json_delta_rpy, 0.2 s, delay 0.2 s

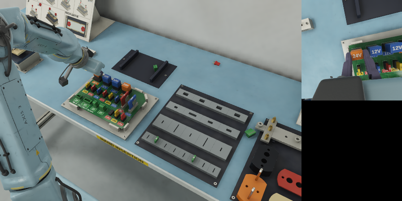R 506 264 64, 48 -1 -88, -1 -100 1, 25. Camera 12 -327 703, 55 39 -74, 53 -84 -5

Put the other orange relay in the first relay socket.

{"arm": {"position": {"x": -1.2, "y": -0.1, "z": -1.7}, "rotation": {"roll": 0.0, "pitch": 0.0, "yaw": 0.2}, "grip": 0.00}}
